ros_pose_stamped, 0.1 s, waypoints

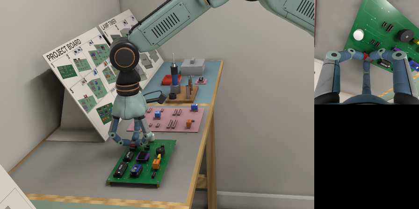R 584 96 877, 1 -2 -100, 12 99 -2, 16, tips 0 -17 132, 14 8 132, -14 7 133. Camera 397 1049 1354, 11 -93 -36, -99 -9 -8
pose: {position: {x: 0.5843, y: 0.0959, z: 0.8775}, orientation: {x: 0.062, y: 0.998, z: -0.011, w: 0.004}}
gripper: {position: 0.0165}
thumb: {thumb_x: 0.0000, thumb_y: -0.0167, thumb_z: 0.1321}
index: {index_x: 0.0144, index_y: 0.0079, index_z: 0.1324}
middle: {middle_x: -0.0137, middle_y: 0.0075, middle_z: 0.1326}

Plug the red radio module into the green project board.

pose: {position: {x: 0.5842, y: 0.0960, z: 0.8674}, orientation: {x: 0.063, y: 0.998, z: -0.007, w: 0.000}}
gripper: {position: 0.0022}
thumb: {thumb_x: 0.0000, thumb_y: -0.0141, thumb_z: 0.1312}
index: {index_x: 0.0109, index_y: 0.0059, index_z: 0.1304}
middle: {middle_x: -0.0087, middle_y: 0.0048, middle_z: 0.1299}
